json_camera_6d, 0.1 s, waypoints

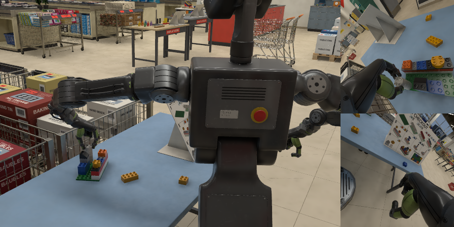R 477 170 1420, -2 94 35, -69 -27 67, 26, tips 16 18 106, 16 76 108, 6 43 74, -10 40 67, -21 39 60. L -354 140 1496, 0 94 34, -88 16 -44, 23, tips 14 -26 124, 24 -64 126, 6 -65 125, -11 -43 56, -22 -42 51. Base. Camera 748, 2 -94 -35
{"right": {"position": [0.477, 0.170, 1.420], "rotation": [-0.725, 0.224, -0.651, -0.688, -0.266, 0.675], "gripper": 0.026, "thumb": [0.016, 0.018, 0.106], "index": [0.016, 0.076, 0.108], "middle": [0.006, 0.043, 0.074], "ring": [-0.010, 0.040, 0.067], "little": [-0.021, 0.039, 0.060]}, "left": {"position": [-0.354, 0.140, 1.496], "rotation": [0.467, 0.300, -0.832, -0.884, 0.155, -0.441], "gripper": 0.023, "thumb": [0.014, -0.026, 0.124], "index": [0.024, -0.064, 0.126], "middle": [0.006, -0.065, 0.125], "ring": [-0.011, -0.043, 0.056], "little": [-0.022, -0.042, 0.051]}, "base": [0.000, 0.000, 0.000]}

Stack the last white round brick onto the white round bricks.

{"right": {"position": [0.477, 0.170, 1.420], "rotation": [-0.725, 0.224, -0.651, -0.688, -0.266, 0.675], "gripper": 0.027, "thumb": [0.017, 0.018, 0.106], "index": [0.016, 0.076, 0.108], "middle": [0.006, 0.043, 0.074], "ring": [-0.010, 0.040, 0.066], "little": [-0.022, 0.039, 0.059]}, "left": {"position": [-0.354, 0.138, 1.495], "rotation": [0.461, 0.299, -0.835, -0.887, 0.159, -0.433], "gripper": 0.010, "thumb": [0.015, -0.030, 0.123], "index": [0.023, -0.063, 0.125], "middle": [0.006, -0.064, 0.125], "ring": [-0.010, -0.042, 0.056], "little": [-0.022, -0.042, 0.051]}, "base": [0.000, 0.000, -0.001]}
